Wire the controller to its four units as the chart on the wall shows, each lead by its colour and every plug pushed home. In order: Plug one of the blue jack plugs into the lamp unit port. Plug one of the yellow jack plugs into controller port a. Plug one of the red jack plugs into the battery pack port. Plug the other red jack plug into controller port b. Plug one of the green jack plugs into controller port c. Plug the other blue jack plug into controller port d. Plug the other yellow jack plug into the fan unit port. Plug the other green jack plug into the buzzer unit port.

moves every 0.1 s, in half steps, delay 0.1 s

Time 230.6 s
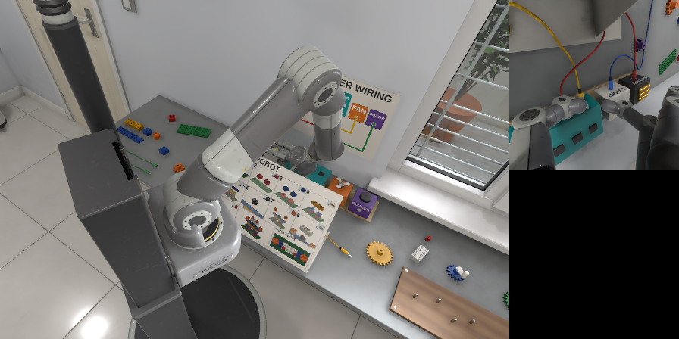C547 R540723459466587536441450563023t500476658i530623659m500522660r470624657e533582390

R410486564485526488500e417464549
R415490555487524489500i500503497e429474539
R414490546487522489500e432478531
R414490540488522492500e429480532
R412492533487522493500e425484533
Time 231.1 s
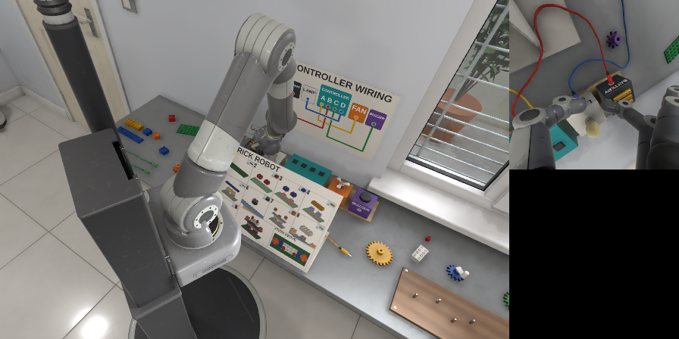C547 R516720474484594530454466582023t500476658i530623659m500522660r470624657e510572402

R413494524487520493500e424486530
R410496519489520494500e422490528
R402496512491520497500e422490523
R392498505491522497500e424492518
R387500501492522497500e426494512
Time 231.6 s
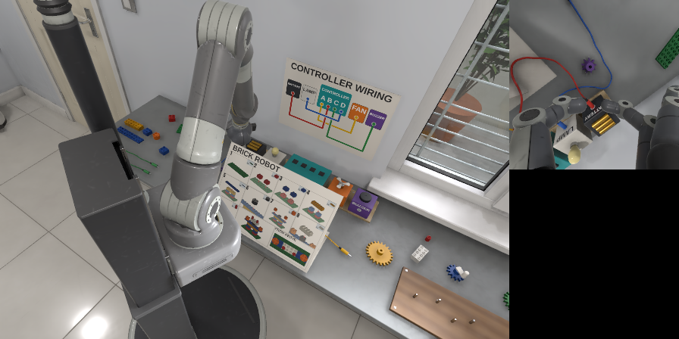C547 R491719479494597522470477593023t500476658i530623659m500522660r470624657e489568410

R382502497494524498500e429496509
R378504491496524499500e430498505
R378504491500524500500e431500503
R378504491500524500500e431502503
R379508489499524502500e432506506
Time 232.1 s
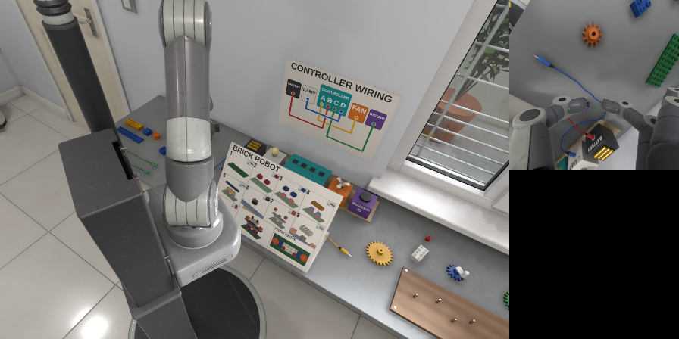C547 R458719477500598519491481598023t500476658i530623659m500522660r470624657e470568412

R379512487499524502500e434510506
R376516486500524500500e435516511
R374518485500526500500e431522514
R378520487502528501500e423526509
R384522487502526501500e416528502
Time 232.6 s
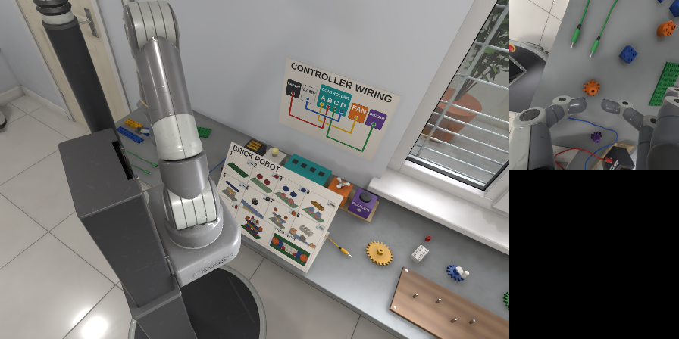C547 R424723473504598518515481597023t500476658i530623659m500522660r470624657e451571415

R396522489500524500500
R410522492500522500500
R432520493502520501500
R451518493501516503500
R472514496501510503500
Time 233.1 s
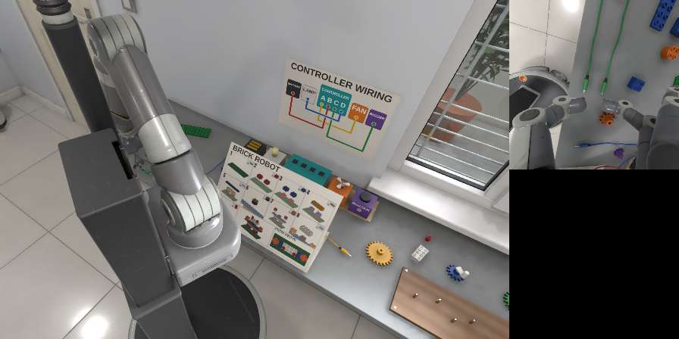C547 R399729471509598517535481591023t500476658i530623659m500522660r470624657e431579415

R485510499500506500500
R492504499
R498500499
hold
hold
